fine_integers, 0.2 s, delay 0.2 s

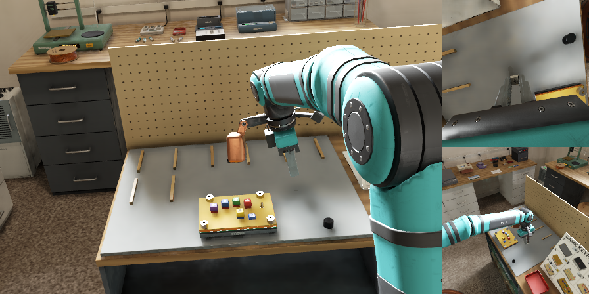R 771 -234 816, -9 -19 -98, -90 43 0, 17. Base. Camera -30 287 1412, 81 -34 -49, -42 -91 -6
77085,-23426,81614,15829,-25010,1664,1711,0,0,0

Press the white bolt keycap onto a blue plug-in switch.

73516,-15667,81910,16154,-24910,1671,1061,14,-2,0
